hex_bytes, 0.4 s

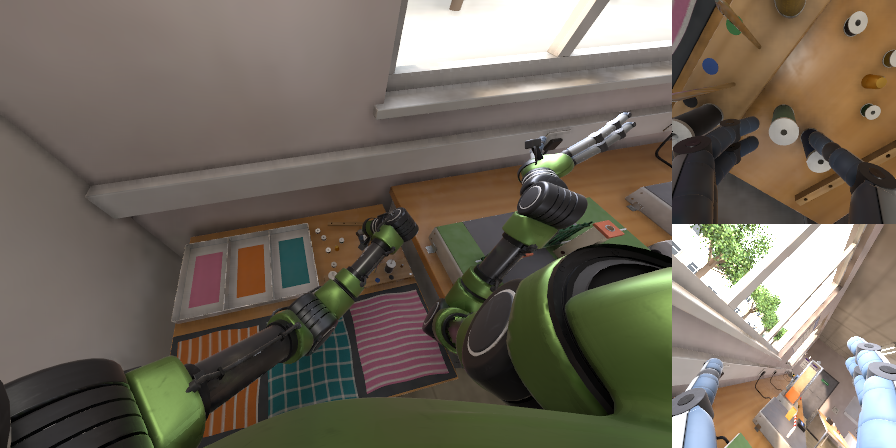R 549 304 461, 69 -36 62, 22 -72 -66, 126, tips 0 -75 146, 12 74 147, -12 74 147. L 125 733 400, 0 100 0, -73 -1 68, 52, tips 0 35 145, 12 -34 147, -12 -34 147. Base. Head -10 55. Camera 791, 0 82 57, 100 0 0

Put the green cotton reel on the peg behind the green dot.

800800800800800800000800800800800800800800800800801802879800800800954800800800800800800800800800800800800800800
